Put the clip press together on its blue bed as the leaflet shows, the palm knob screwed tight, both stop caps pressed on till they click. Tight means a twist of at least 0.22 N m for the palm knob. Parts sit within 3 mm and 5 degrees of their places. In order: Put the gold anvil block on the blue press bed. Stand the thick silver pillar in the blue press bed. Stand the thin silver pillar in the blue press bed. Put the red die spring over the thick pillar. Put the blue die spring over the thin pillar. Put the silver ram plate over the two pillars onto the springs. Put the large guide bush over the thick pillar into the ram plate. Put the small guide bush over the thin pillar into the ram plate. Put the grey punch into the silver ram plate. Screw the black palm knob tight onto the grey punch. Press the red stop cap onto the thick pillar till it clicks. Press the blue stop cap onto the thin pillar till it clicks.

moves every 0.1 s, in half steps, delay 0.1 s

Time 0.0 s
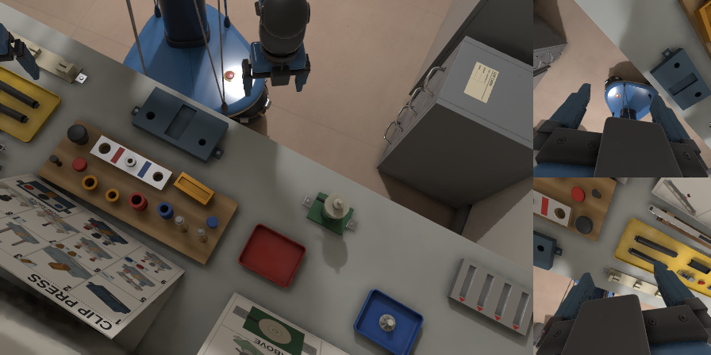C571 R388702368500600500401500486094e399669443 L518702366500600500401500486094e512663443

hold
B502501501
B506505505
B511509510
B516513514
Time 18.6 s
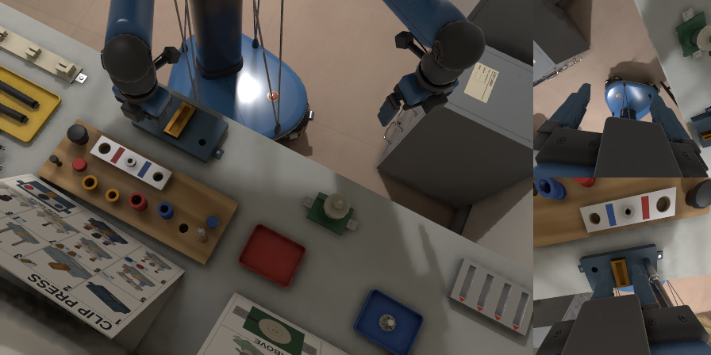C571 R459716347500600501411500546028e450673422 L586702354500600500407500464094e562663428

R544500405
R544502407
R544502407498500500500
R544504405
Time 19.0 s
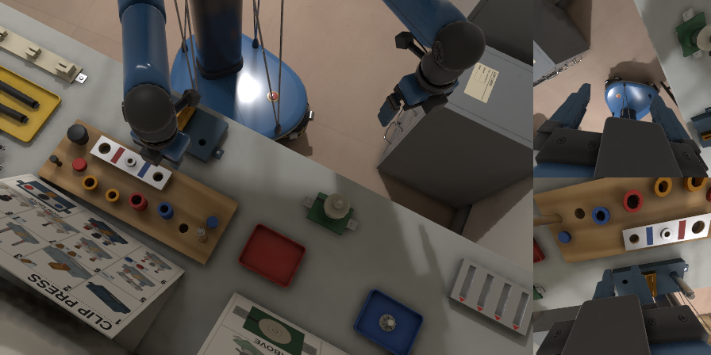C571 R468717328500600501411500546028e454670406 L586702354500600500407500464094e562663428

R544506403
R542506407
R539506413
R533504430
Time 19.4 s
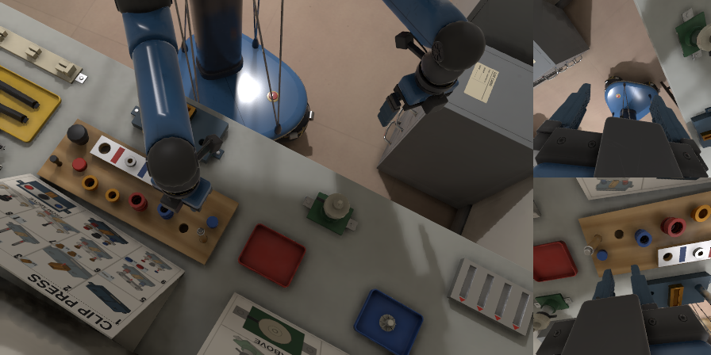C571 R478718307500600501411499546028e460661385 L586702354500600500407500464094e562663428

R521504455
R510504477
R503500492
hold
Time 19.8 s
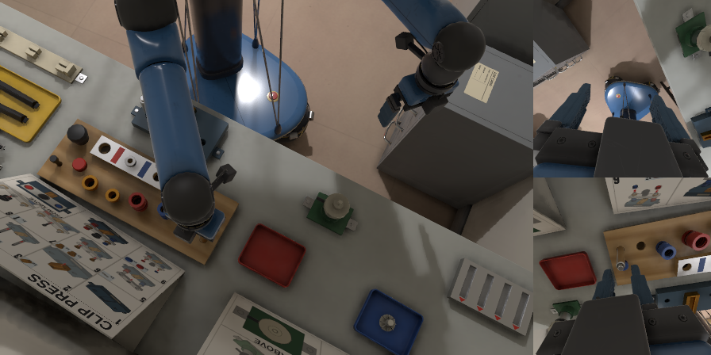C571 R483719296500600500411500546028e464653373 L586703354500600500407500464094e562663428

hold
hold
hold
hold
R500500498
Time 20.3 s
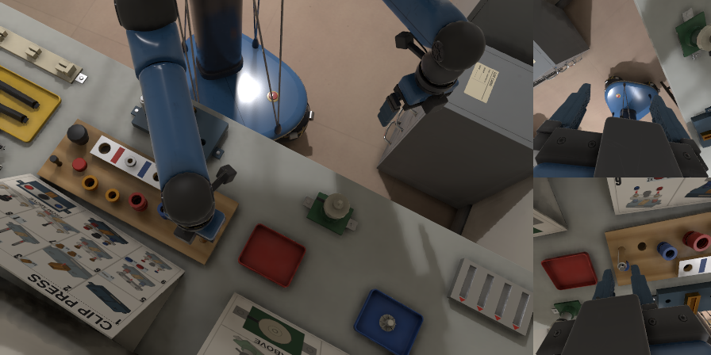C571 R483719296500600500411500546028e463653373 L586702354500600500407500464094e562663428

hold
hold
hold
R500520500
R500542500
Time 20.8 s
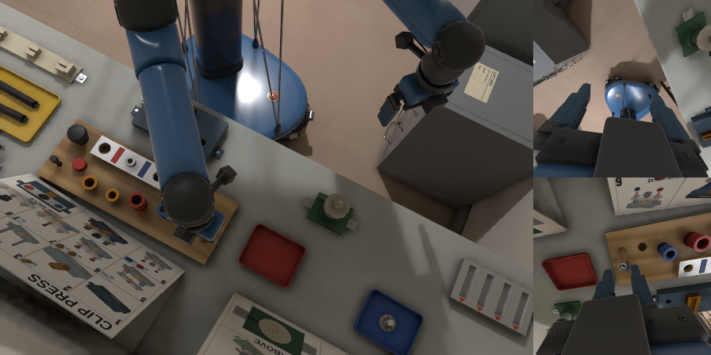C571 R483719296500600500411500546028e464653373 L586702354500600500407500464094e562663428

R500544500
R500536500498500500480
R500524500
R500510500500500500500
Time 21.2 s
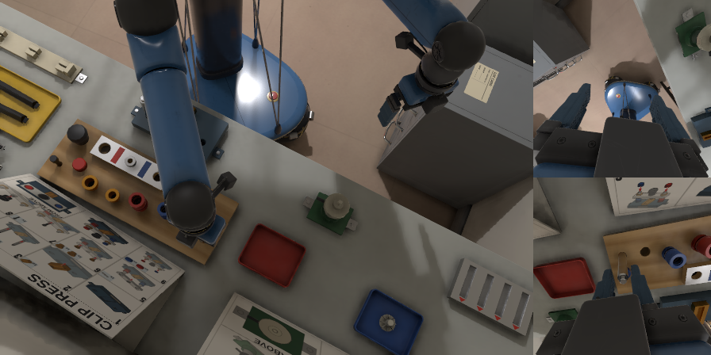C571 R483728295500600500411500546028e464652371 L586702354500600500407500464094e562663428

hold
hold
hold
hold
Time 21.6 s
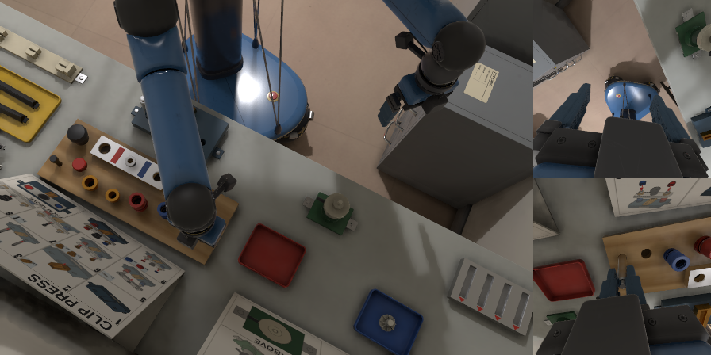C571 R483729295500600500411500546015e464651371 L586702354500600500407500464094e562663428

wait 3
R500498502
hold
hold
R500478500
R500460502
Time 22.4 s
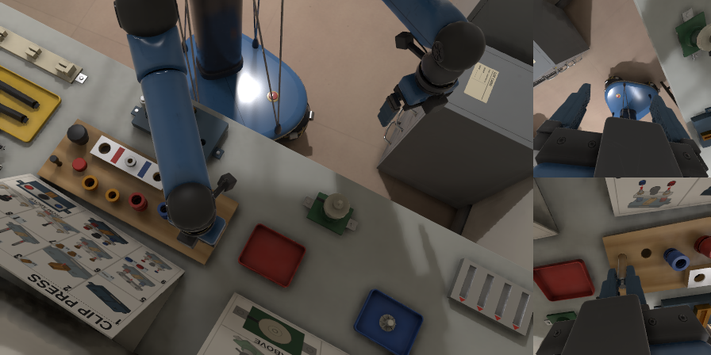C571 R483729295500600500411500546015e464651371 L586702354500600500407500464094e562663428

R500454514
R497458528
R496466553
R496474575
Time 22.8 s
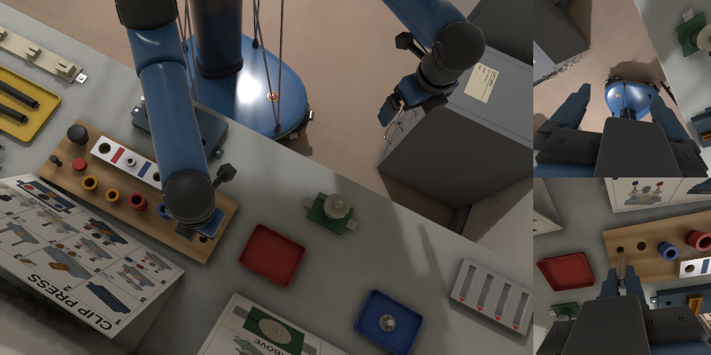C571 R483721298500600500411500546015e463655376 L586703354500600500407500464094e562663428

R496486589
R496496595
R496502597
R496506595
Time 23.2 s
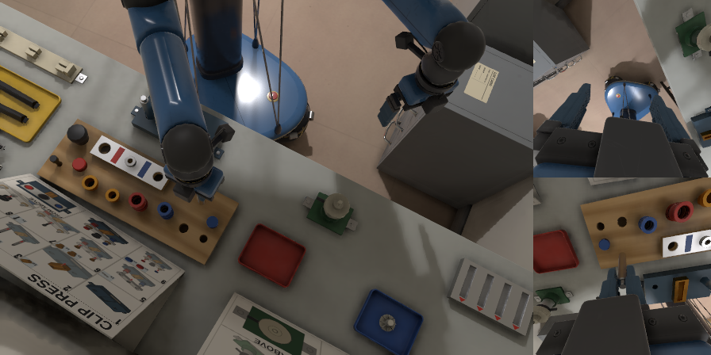C571 R482717319500600499411500546015e459668399 L586702354500600500407500464094e562663428

R496510595
R494512597
R494512591
R497512581
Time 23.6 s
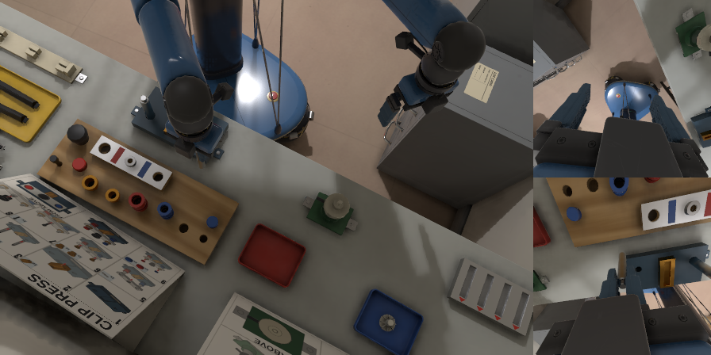C571 R481719338500600499411500546015e455672413 L586702354500600500407500464094e562663428

R498510559
R498508534
R500504516
hold
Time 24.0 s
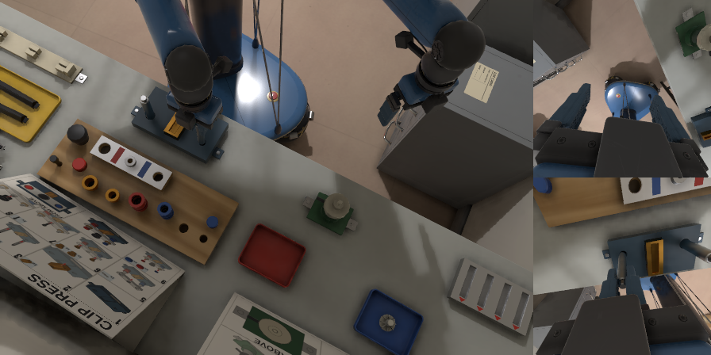C571 R480721351500600499411500546015e451673425 L586702354500600500407500464094e562663428

hold
hold
R498506500
R498514498
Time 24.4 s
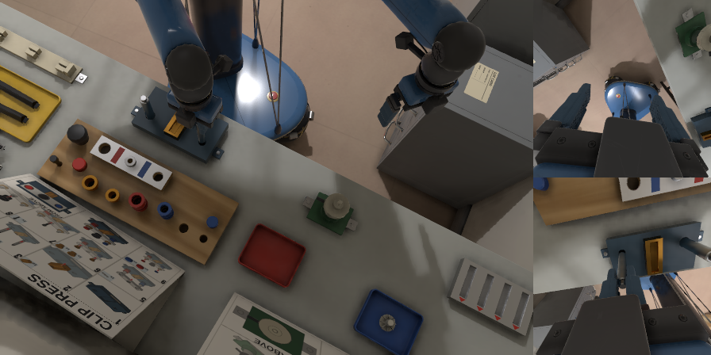C571 R480722352500600500411500546015e450673426 L586702354500600500407500464094e562663428

R500516500
R500516500
R500518500
R500520500
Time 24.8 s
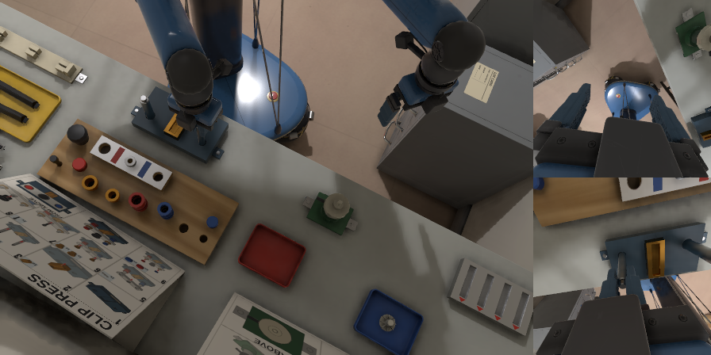C571 R480725352500600500411500546015e450673426 L586702354500600500407500464094e562663428

R500516500
R500510500
R500506500
hold
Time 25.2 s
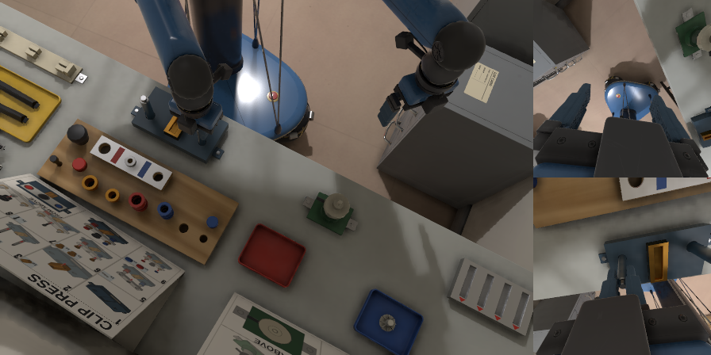C571 R480729352500600500411500546015e450673426 L586702354500600500407500464094e562663428

hold
R500498500
hold
hold
hold
